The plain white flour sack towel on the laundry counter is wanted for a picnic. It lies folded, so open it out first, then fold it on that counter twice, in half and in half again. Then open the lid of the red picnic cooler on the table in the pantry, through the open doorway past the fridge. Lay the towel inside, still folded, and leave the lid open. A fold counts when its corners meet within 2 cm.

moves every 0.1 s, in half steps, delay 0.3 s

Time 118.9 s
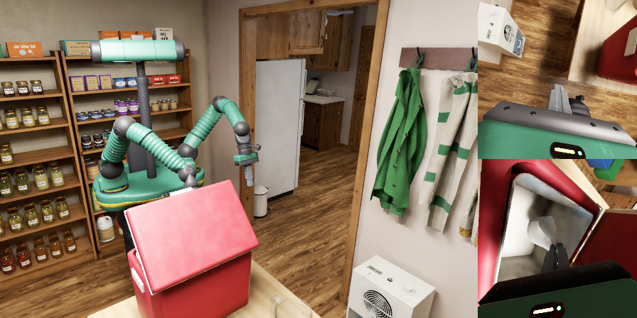C520 R471674497529575441586453482005e388582558 L514661593515597480418500442000e475579678

hold
hold
hold
hold
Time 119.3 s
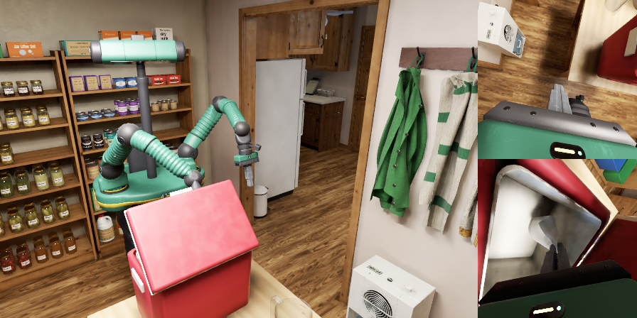C520 R474679495526578443589458483005e391587555 L514661593514597480418500442000e475579678

R498496500
R498496500
R498496500
hold
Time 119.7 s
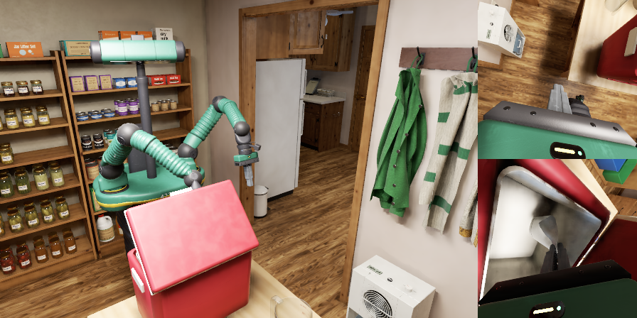C520 R474679495526578443589458483005e391587555 L514661593514597480418500442000e475579678

hold
hold
hold
hold
R502522492504502508500
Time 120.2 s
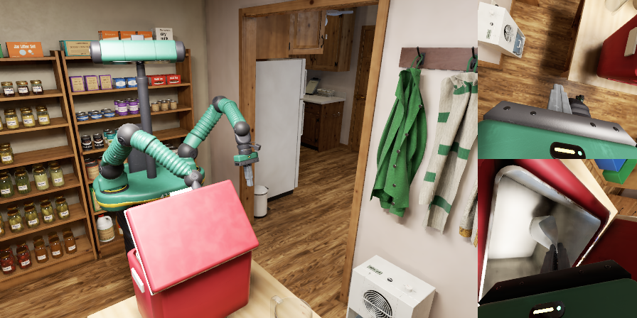C520 R474679495526578443589458483005e391587555 L514661593514597480418500442000e475579678

R508546482506502516500
R510560476508502520500
R504558474508502518500
R484554476508494518500
R466546478508488516500
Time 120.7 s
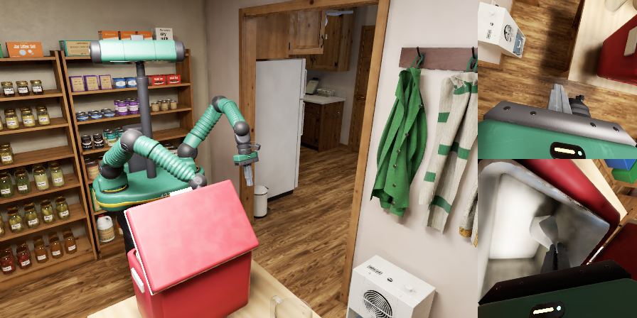C520 R475685493519582445592465480005e395593552 L514661593515597480418500442000e475579678

R452538478510484514500
R448536476512484514500e472526460
R448538476512482514500
R450538474514482512500
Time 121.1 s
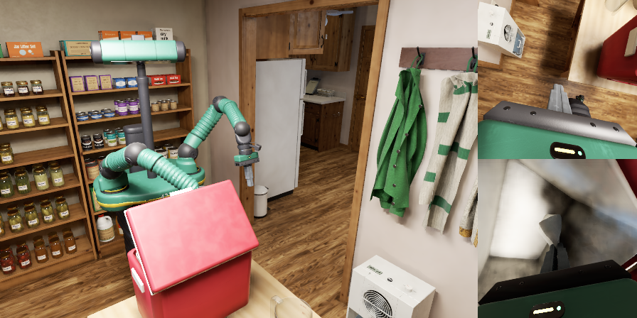C520 R472697487510587452596479483005e398604547 L514661593514597480418500442000e475579678

R452540476514482512500
R452540478514482512500
R452540482514480512500
R452540484514476510500
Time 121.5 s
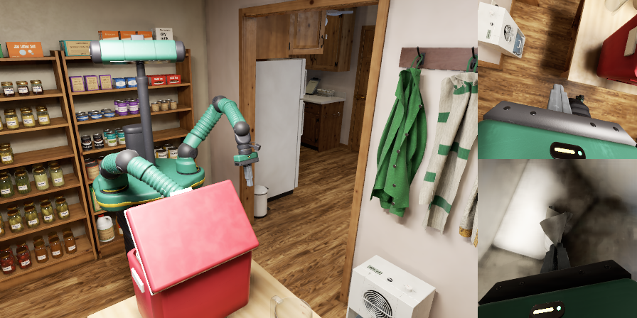C520 R461706482507592462599490495005e392609539 L514661593515597480418500442000e475579678

R450542486514472510500
R450542490514472512500
R454538492514474510500
R462530494512478508500
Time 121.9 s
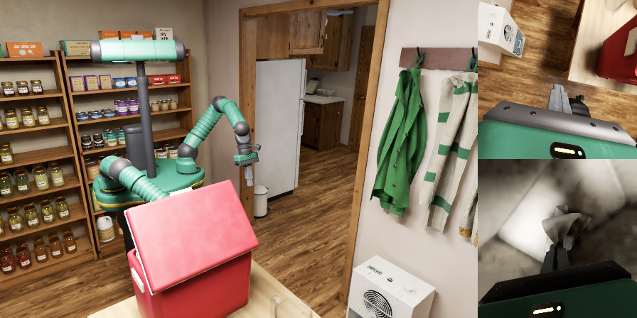C520 R452715478504596472599498510005e387616533 L514661593514597480418500443000e475579678

R478516498506486504500
R490504500
hold
hold
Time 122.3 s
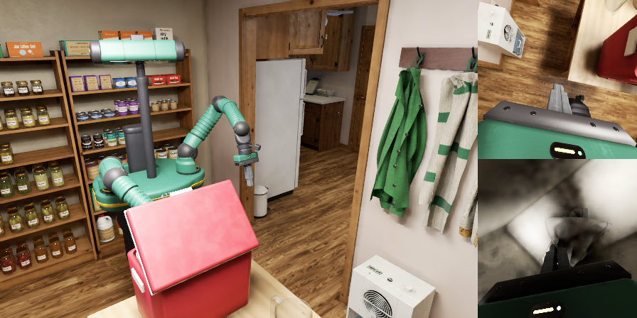C520 R443723476502598482596503528005e383623528 L514661593515597480418500442000e475579678

hold
hold
R510478500494512496500 L494492494496510500500
R522458502488526492500 L492490488490520500500
R526448502484530490500 L494488486488526500500
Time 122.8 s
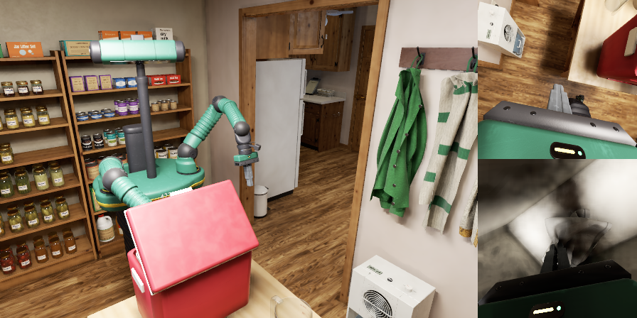C520 R443723476502598482596503529005e382623528 L514661593514597480418500442000e475579678

R526448504484530488500 L494488486488526500500e526536524
R524446502484528486500 L492486482486528500500e528540524
R522444498484526486500 L492486480486530500500
R518442498482526484500 L490486480484532500500
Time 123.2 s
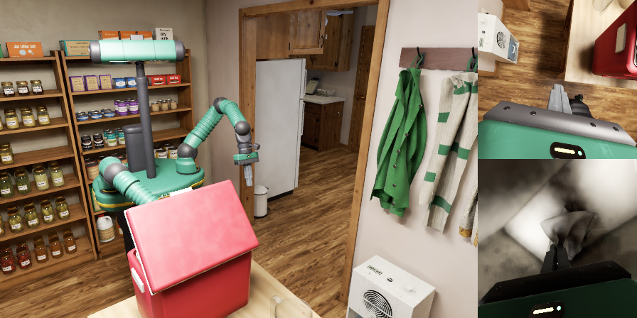C520 R447717476504597475599500514005e384617530 L513660591512596473412497453000e477582682

R514442498482524484500 L488486480484532500500
R514442500484522484500e504460524 L488484480484532500500
R514444500486522482500e502466522 L488484480484532502500
R512444504486520480500e498460526 L488486480486532502500
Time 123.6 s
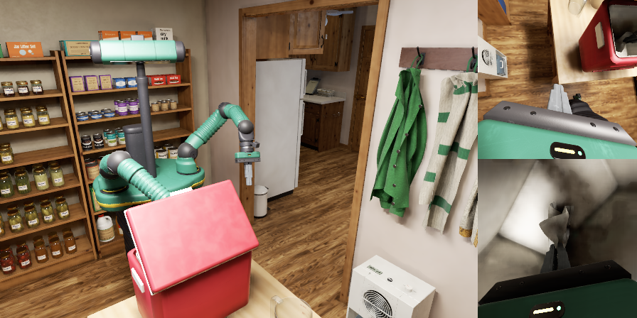C520 R452706476507592462599490495005e386607536 L512658587504592462404493474000e483590687

R506440508488516478500 L490486480486532500500
R500432520490510476500 L488484480484532500500
R492428530492506474500 L488484482484532500500
R486426538494506474500 L488484484486530500500
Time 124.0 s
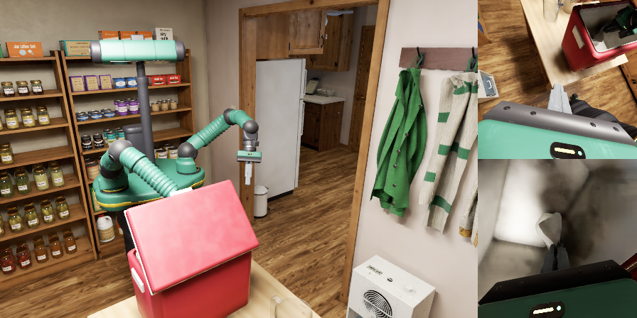C520 R456694476512586450595476481005e386598541 L510655582493587452400491498000e489600689

R482428538496508474500 L490486486488528500500
R480430540496510472500 L490488486488524500500
R480432540496512470500 L490490486490522500500
R478432542496512470500 L490488488490522500500e520532482
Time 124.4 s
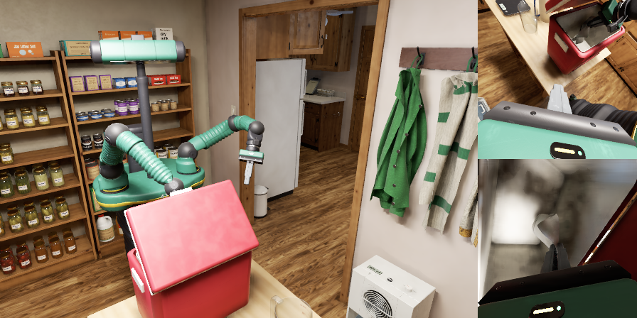C520 R455680482524579443587457478005e380583551 L509653578480582446403492523000e495609688

R478430542496512470500 L492488490490522500500e520534482
R480430542500514472500 L492488490490520500500
R482428540504516472500 L490490488490520500500
R482428536506516472500 L490490488490522500500
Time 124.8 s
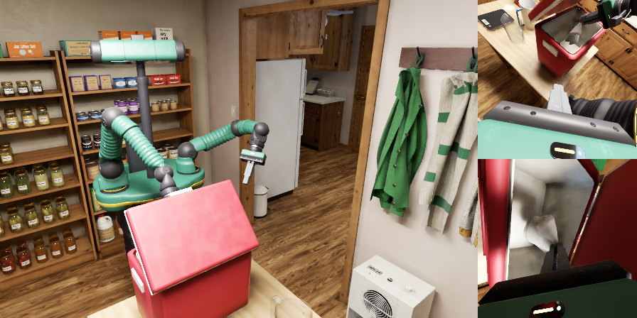C520 R452665490536570438574438474005e373571565 L507651575470577444409494540000e499615685

R482428534506516472500 L490488490490522500500
R484436530506514474500 L492488490490518500500
R486446526506512478500 L492490492492514500500
R490466514504506488504 L494494496496508500500
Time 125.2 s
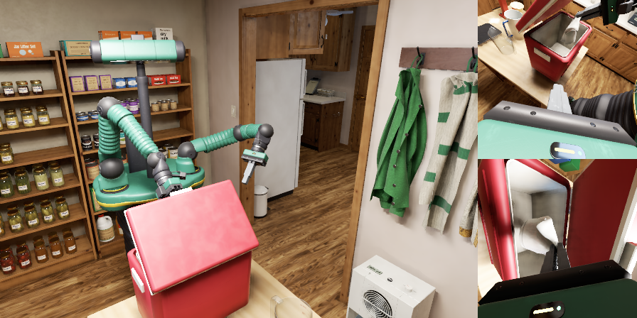C520 R448651499543562435557425466005e365564579 L506649573461573444416497555000e502620680

hold
hold
hold
R498498502500500498500
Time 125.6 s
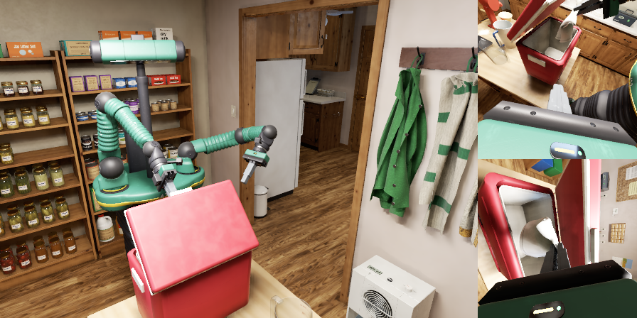C520 R446640504547558433542419459005e359561589 L505648572454569444423500563000e504623677

hold
R496496502
hold
hold
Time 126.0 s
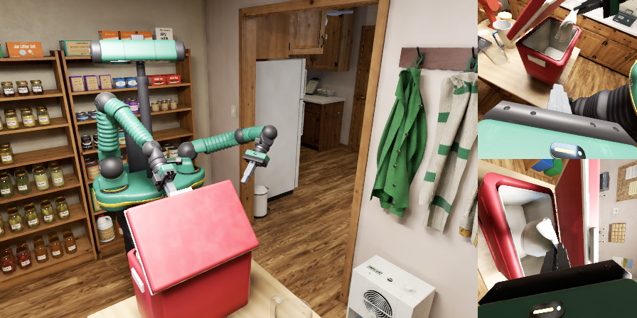C520 R446640504547558433542419459005e359561589 L505648571454569444423500563000e504623677

hold
hold
hold
hold
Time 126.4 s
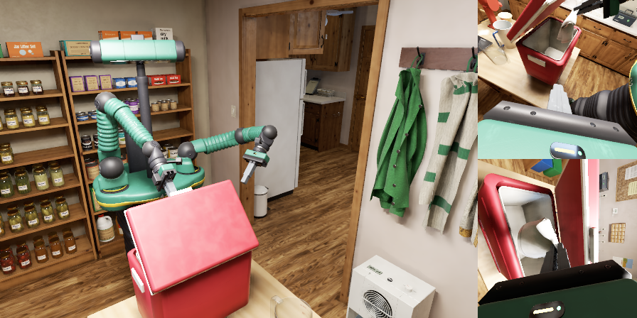C520 R446640504547558433541419459005e359561589 L505648571454569444423500563000e504623677

hold
hold
hold
hold
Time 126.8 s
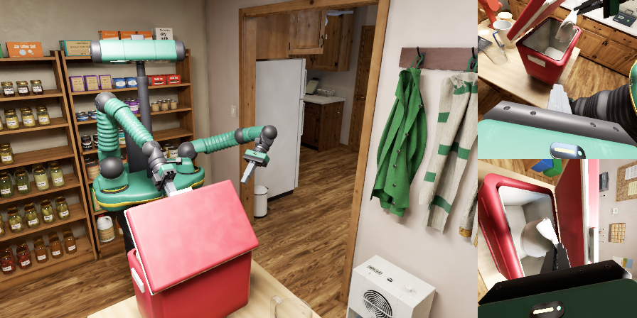C520 R446640504547558433541419459005e359561589 L505648571454569444423500563000e504623677

hold
hold
hold
hold
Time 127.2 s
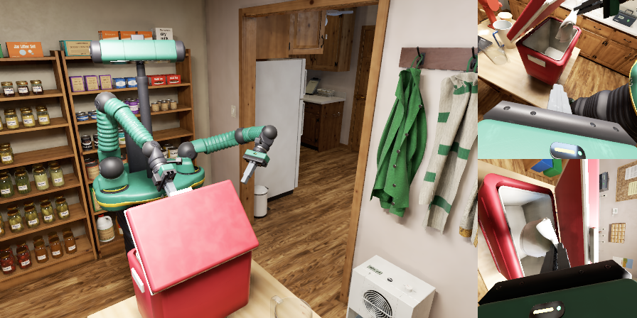C520 R446640504547558433541419459005e359561589 L505648571454569444423500563000e504623677

hold
hold
hold
hold
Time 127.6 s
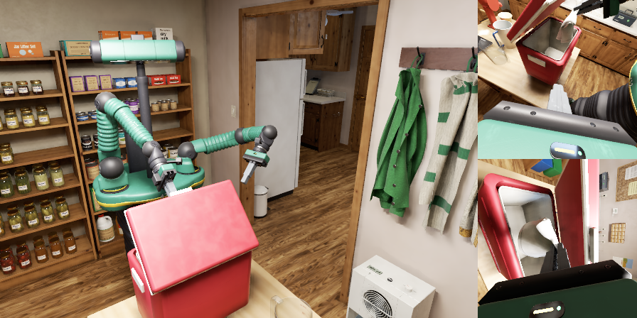C520 R446640504547558433541419459005e359561589 L505648571454569444423500563000e504623677

hold
hold
hold
hold
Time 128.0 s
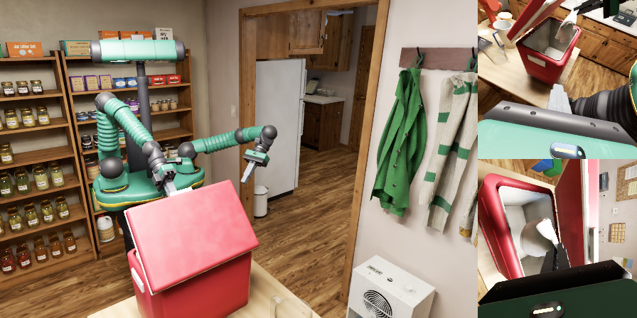C520 R446640504547558433541419459005e359561589 L505648571454569444423500563000e504623677

hold
hold
hold
L502496466496496502500
